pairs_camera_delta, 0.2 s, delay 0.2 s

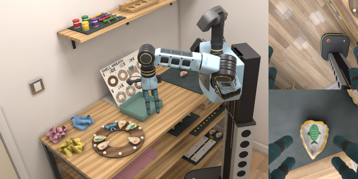R 668 -187 2395, 10 84 53, 92 -28 27, 57, tips 19 -37 131, 19 37 131, -19 37 131, -19 -37 131. L 70 53 1266, 10 84 53, -9 -52 85, 112, tips 19 66 131, 19 -66 131, -19 -66 131, -19 66 131. Base. Camera 1242, -10 -84 -53

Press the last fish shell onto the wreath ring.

R: position x=+5 y=+30 z=+22 rotation rx=-0.2 ry=+0.1 rz=-0.2 grip=+5 thumb thumb_x=+0 thumb_y=-2 thumb_z=+0 index index_x=+0 index_y=+3 index_z=+0 middle middle_x=+0 middle_y=+3 middle_z=+0 ring ring_x=+0 ring_y=-2 ring_z=+0 | L: position x=+0 y=-1 z=+1 | base forward=+0 left=+0 turn_left=+0.0
